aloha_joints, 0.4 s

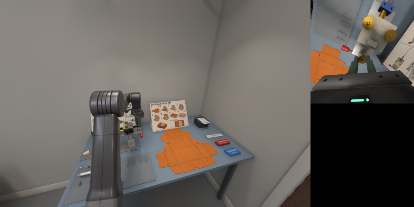R joints 33 44 54 0 81 -129, 537 -393 223, 0 0 -100, 100 10 0, 23. Torso joints 416. Camera -96 -60 707, 71 -58 -40, -63 -78 0
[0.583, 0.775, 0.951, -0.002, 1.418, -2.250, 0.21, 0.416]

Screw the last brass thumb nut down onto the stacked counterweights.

[0.583, 0.785, 0.949, 0.001, 1.408, -2.256, 0.00, 0.416]
